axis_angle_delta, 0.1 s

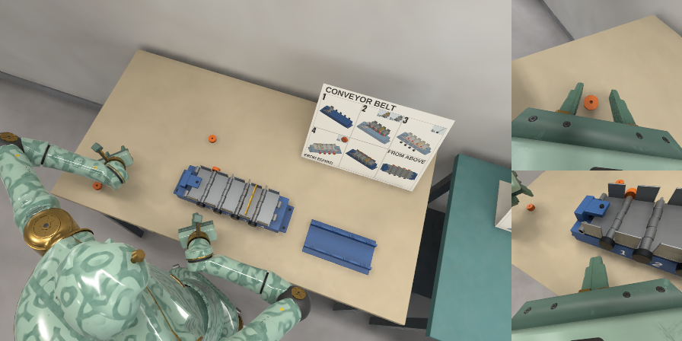R 335 105 57, 44 63 -64, 82 -57 0, 0. L 328 503 48, 34 69 -64, 90 -43 1, 48. Base. Camera 232 -245 1219, 29 24 -93, 64 -77 0

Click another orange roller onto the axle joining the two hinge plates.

right position: 0.0 0.0 0.0
left position: -0.1 0.0 -0.4
base: 0.0 0.0 0.0
